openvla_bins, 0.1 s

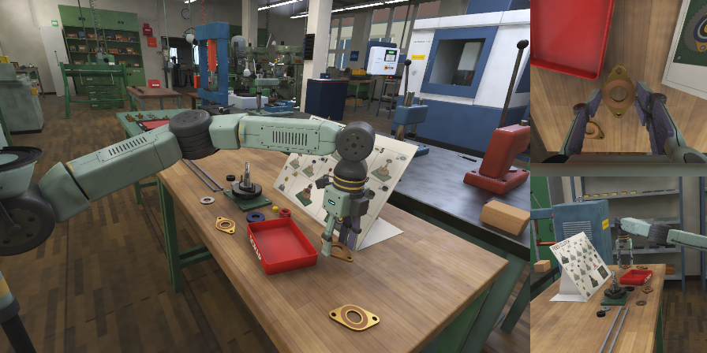R 167 156 624, -4 92 39, 84 -18 51, 55. Base. Camera 1304, 4 -92 -39

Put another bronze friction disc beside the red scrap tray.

130 138 128 128 128 128 104 128 128 128
